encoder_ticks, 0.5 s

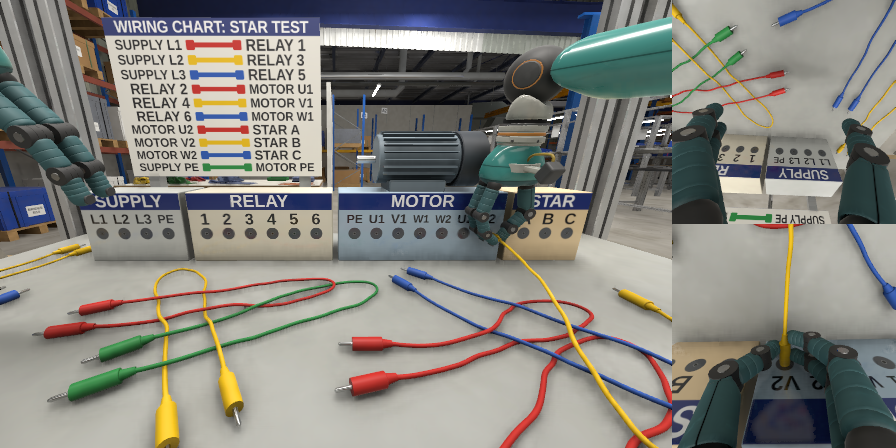R joints 85 59 -58 79 81 -89 -55, 595 -274 61, 11 0 -99, -3 100 -1, 5, tips 0 -11 145, 12 10 146, -12 12 147. L joints 77 91 -43 123 95 -90 -36, 427 309 160, 20 0 -98, -1 100 -1, 126, tips 0 75 145, 12 -74 147, -12 -74 147. Torso joints 451. Base. Head 0 15. Camera 198 0 184, 97 0 -25, 0 -100 0
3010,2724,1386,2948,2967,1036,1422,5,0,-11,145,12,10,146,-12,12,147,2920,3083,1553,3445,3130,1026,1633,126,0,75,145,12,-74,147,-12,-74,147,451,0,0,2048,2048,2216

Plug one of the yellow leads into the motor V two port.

3015,2714,1385,2927,2963,1038,1411,0,0,15,131,12,-9,137,-12,-11,136,2920,3080,1552,3441,3128,1026,1632,126,0,75,145,12,-74,147,-12,-74,147,451,0,0,2048,2048,2216
